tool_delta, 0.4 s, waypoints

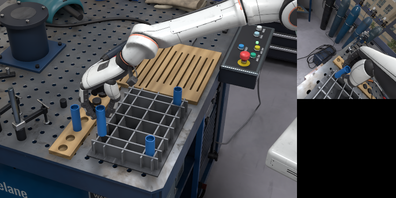R -147 960 1108, 0 100 0, -99 0 15, 19, tips 21 45 176, 34 87 178, 8 83 177, -14 60 80, -31 59 72. Base. Camera 1129, 0 63 77, 100 0 0

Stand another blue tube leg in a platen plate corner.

R499499508501500500485t503522493i498486496m500493497r500500500l501500500 B500500500
